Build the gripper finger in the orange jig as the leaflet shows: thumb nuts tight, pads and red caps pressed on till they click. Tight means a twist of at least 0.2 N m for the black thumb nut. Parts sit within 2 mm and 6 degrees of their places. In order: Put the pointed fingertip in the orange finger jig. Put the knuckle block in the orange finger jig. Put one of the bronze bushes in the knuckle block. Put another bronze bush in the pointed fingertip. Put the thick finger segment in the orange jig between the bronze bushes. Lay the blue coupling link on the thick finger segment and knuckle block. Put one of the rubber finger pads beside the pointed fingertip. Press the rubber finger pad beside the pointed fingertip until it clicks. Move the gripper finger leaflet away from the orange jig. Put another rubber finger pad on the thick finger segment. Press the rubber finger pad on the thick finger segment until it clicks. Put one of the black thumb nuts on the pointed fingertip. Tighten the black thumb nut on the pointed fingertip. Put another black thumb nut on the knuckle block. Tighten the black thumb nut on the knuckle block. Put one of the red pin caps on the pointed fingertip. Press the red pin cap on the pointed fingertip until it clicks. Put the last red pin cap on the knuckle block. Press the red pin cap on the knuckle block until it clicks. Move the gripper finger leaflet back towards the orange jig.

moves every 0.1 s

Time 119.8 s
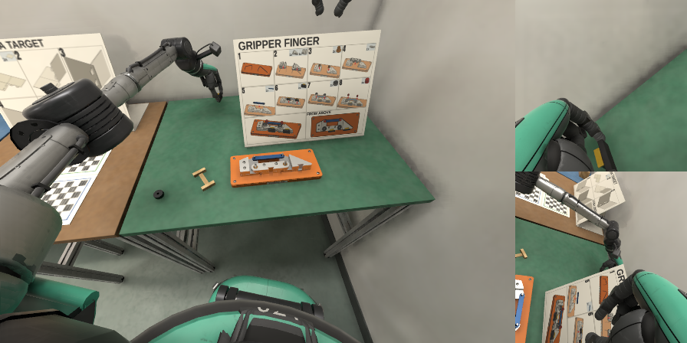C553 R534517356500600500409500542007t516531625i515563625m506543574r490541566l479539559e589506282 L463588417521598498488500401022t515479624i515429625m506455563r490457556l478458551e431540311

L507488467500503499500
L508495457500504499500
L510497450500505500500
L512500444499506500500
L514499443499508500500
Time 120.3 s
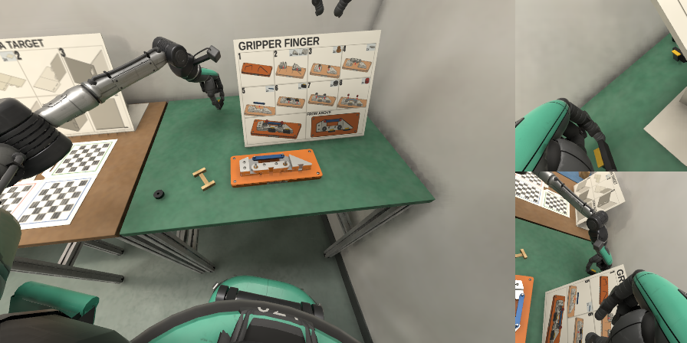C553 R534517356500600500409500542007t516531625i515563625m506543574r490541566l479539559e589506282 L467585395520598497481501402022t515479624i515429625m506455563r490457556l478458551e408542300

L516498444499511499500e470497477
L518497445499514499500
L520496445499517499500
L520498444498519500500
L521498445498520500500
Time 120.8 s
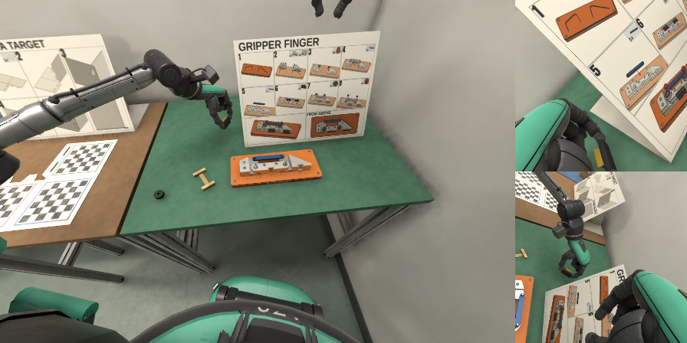C553 R534517357500600500409500542007t516531625i515563625m506543574r490541566l479539559e589507283 L476584367519598492458501409022t515479624i515429625m506455563r490457556l478458551e395541290

L523497448499522500500
L527497450499524500500
L531499452499526500500
L537500455500527500500e508501509
L542499459500529500500
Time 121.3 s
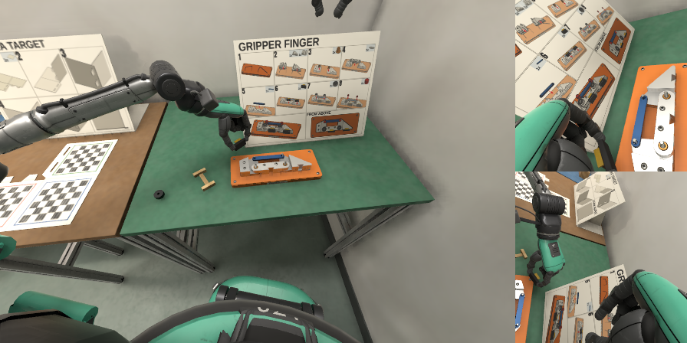C553 R534517357500600500409500542007t516531625i515563625m506543574r490541566l479539559e589507283 L490583342514598485426500433022t515479624i515429625m506455563r490457556l478458551e394542288

L547498466500529500500
L550498473500528500500
L554499482500525500500
L557501489499522499500
L556502496499518499500e552505528
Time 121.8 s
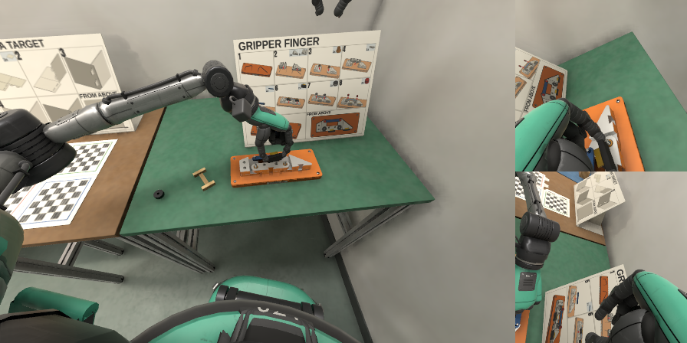C553 R534517356500600500409500542007t516531625i515563625m506543574r490541566l479539559e589506283 L515583330505598480404500473022t515479624i515429625m506455563r490457556l478458551e412546302

L551503499500515499500
L537507501500510499500
L521513500500506499500
L508512501
hold
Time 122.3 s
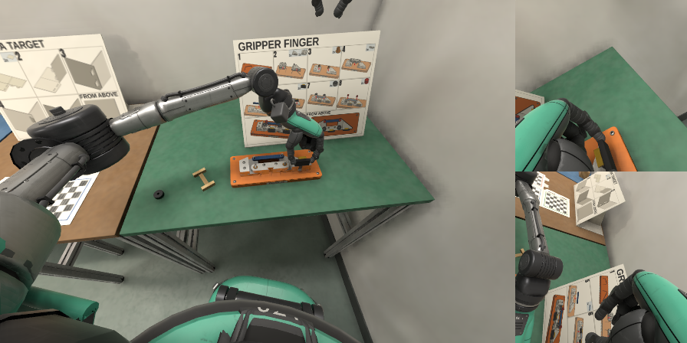C553 R534517357500600500409500542007t516531625i515563625m506543574r490541566l479539559e589507283 L531587329502598479400500490022t515479624i515429625m506455563r490457556l478458551e428549309

hold
hold
hold
L500502499
L500504498500499500500
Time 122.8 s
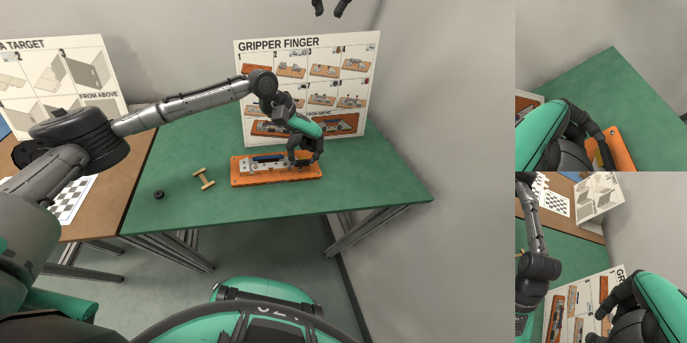C553 R534517357500600500409500542007t516531625i515563625m506543574r490541566l479539559e589507283 L531588329503598479401501490022t515479624i515429625m506455563r490457556l478458551e428549309

L501505499
L501504500
L500503500
hold
L499501499
